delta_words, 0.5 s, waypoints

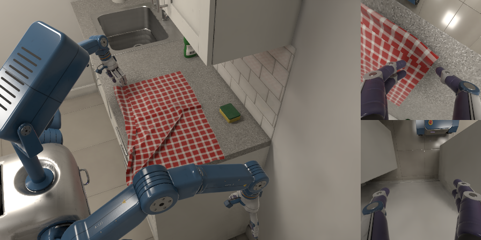R 202 1080 581, 0 100 0, -38 0 93, 126, tips 0 -75 146, 12 74 147, -12 74 147. L -337 1126 1365, 28 96 -8, -71 27 65, 60, tips 0 39 145, 12 -38 147, -12 -38 146. Camera 2095, -1 72 69, 100 2 0

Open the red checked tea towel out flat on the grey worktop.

R right 0 tipaway 0 L left 5 down 14 away 10 tipaway 1 cw 2 tipright 1 open 1t500501500i500501500m500500500
